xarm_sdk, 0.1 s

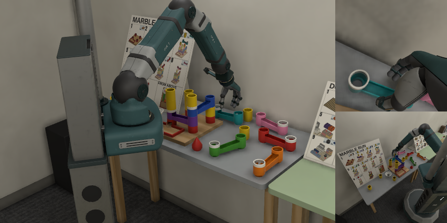R 503 427 75, -21 9 -97, 89 42 -15, 50, tips 15 14 124, 21 79 126, 4 79 126. Base. Camera -5 -1346 855, 12 91 -40, 99 -16 -6
arm.set_servo_cartesian([503.2, 426.7, 74.9, -171.1, -9.9, 113.6])
arm.set_gripper_position(439)
arm.move_thumb(15.0, 14.5, 124.2)
arm.move_index(21.2, 79.0, 125.6)
arm.move_middle(4.4, 79.2, 125.7)
base.move(0.0, 0.0, 0.0)

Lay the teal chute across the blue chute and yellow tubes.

arm.set_servo_cartesian([503.3, 426.3, 46.9, -171.1, -10.1, 113.7])
arm.set_gripper_position(437)
arm.move_thumb(15.1, 14.1, 124.3)
arm.move_index(21.2, 79.1, 125.6)
arm.move_middle(4.4, 79.5, 125.6)
base.move(-0.1, 0.0, 0.0)
